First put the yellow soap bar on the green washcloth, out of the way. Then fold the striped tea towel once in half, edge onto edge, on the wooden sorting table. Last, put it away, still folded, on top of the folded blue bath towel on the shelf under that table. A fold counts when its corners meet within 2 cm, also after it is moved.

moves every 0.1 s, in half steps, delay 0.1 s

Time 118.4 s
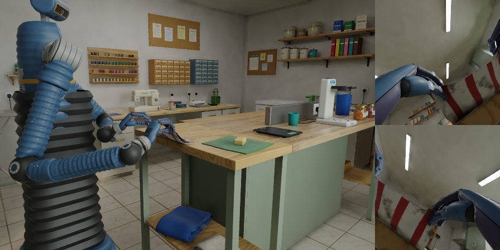C510 R480558536563521575514402515001t515535644i524551643m506552644r489545638e329593511 L450558585597520513480598496001t515465643i524447643m506450644r489452639e354573696

R462418453500512500500e464478471 L493418470498520502500e499504496
R468432462500510500500 L492432476500516502500e495506491
R476450473500506500500 L493452484500512502500e507496497
R486472485500504500500 L497472493
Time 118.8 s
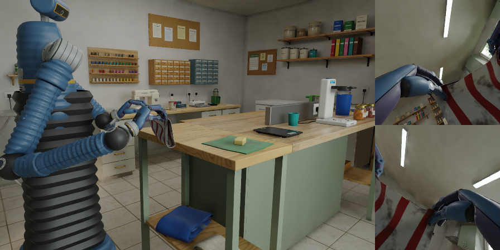C510 R473542526569522569516402514001t515535644i524551643m506552644r489545638e321588504 L449543578597523499477597498001t515465643i524447643m506450644r489452639e356571696

hold
L498496502
L498496502
hold
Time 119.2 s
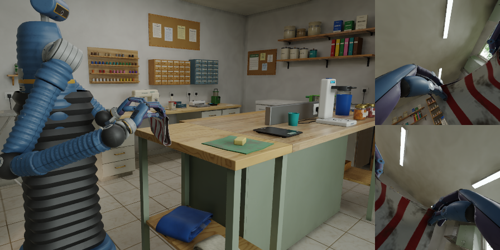C510 R472539524570522568517402514001t515535644i524551643m506552644r489545638e320587503 L448539577597524496476597498001t515465643i524447643m506450644r489452639e357570697

hold
R498502500e516526533 L498504500e502506498
R498514500e530556568 L498516500e500518498
R500528502e539574580 L498530502e500534498
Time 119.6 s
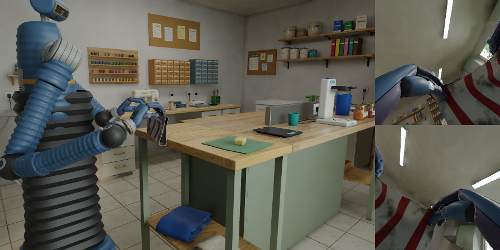C510 R472540524570522568516402514001t515535644i524551643m506552644r489545638e321589505 L448540577597524496476597498001t515465643i524447643m506450644r489452639e357571697

R500540502e538578574 L498540502e500544498
R498548502e535574567 L498548502e498550498
R498546502e527566552 L498546500e496550497
R498538500e523556532 L498540500e493552495
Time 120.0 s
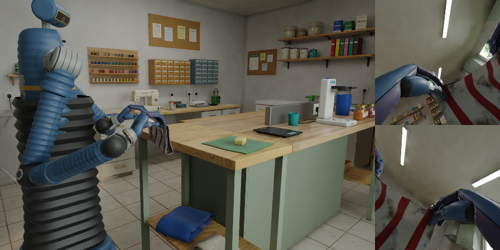C510 R472550524570522568517402514001t515535644i524551643m506552644r489545638e328604522 L448551577597524496476597498001t515465643i524447643m506450644r489452639e356579696

R496534499e518552524 L498534500e484562487
R496536499e518552524 L498536502e473572483
R498536502e518552524 L496538501e478568486
R498536502e519550522 L496538501e491556492
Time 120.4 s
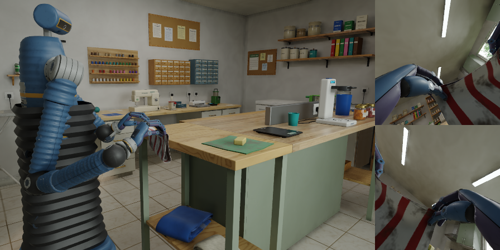C510 R472558524570522568517402514001t515535644i524551643m506552644r489545638e332616529 L448558577597524496476597498001t515465643i524447643m506450644r489452639e353592694

R498536500e518550524 L498538500e499550496
R498536500e520550524 L498536500e501548496
R498530502e521550520 L498528502e505544497
R498516502e522542516 L498516502e508534499
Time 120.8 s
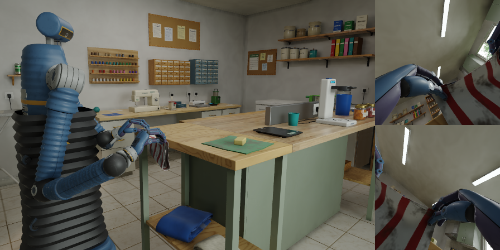C510 R472568524570522568517402514001t515535644i524551643m506552644r489545638e335627534 L448568577597524496476597498001t515465643i524447643m506450644r489452639e351604694

Re518522513
hold
hold
R496500499
